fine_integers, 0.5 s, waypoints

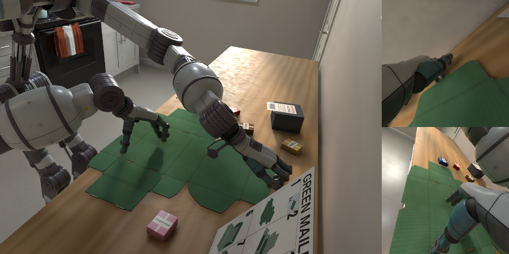R 584 -125 880, 1 2 -100, 50 87 2, 119, tips 22 -14 152, 30 130 154, 6 130 154. L 983 -94 842, 17 20 -97, -98 -8 -18, 0, tips 83 -118 99, 33 -101 130, 7 -105 137. Base. Camera 985 -780 1416, -29 80 -52, 92 38 7
58398,-12473,88048,8121,30293,329,11900,2185,-1404,15176,3038,12961,15362,567,12998,15432,98340,-9406,84232,-21324,19329,189,0,8325,-11763,9883,3272,-10063,12979,675,-10546,13742,0,0,0

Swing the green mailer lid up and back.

58415,-12482,88042,8121,30293,318,11900,2190,-1410,15206,3031,12956,15368,556,12954,15498,97444,-9411,84127,-21354,19360,257,0,8324,-11764,9885,3337,-10014,13021,635,-10475,13724,-1,-2,-1
